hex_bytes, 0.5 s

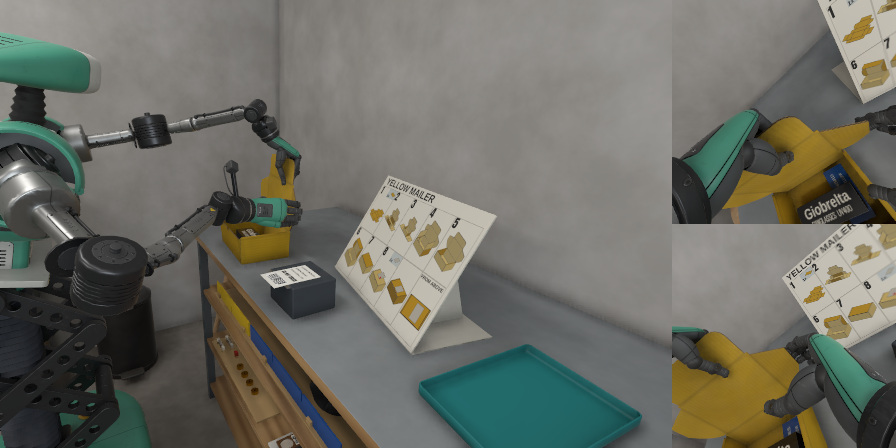R -145 273 1042, 8 26 96, 100 0 -8, 79, tips 15 0 125, 21 95 125, 4 94 125, -13 94 121, -28 94 107. L -143 224 1159, -8 100 -4, -90 -9 -43, 0, tips 15 -39 124, 21 -51 126, 3 -51 124, -13 -49 122, -27 -49 109. Base. Camera 1224, 1 29 96, 100 -4 0

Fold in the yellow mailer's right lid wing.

8326638156E37F58523038008008007FE7EC7FC800800800800800800800800800800800800800800800FFF80080080080080080080A7F780E800800800800800800800800800
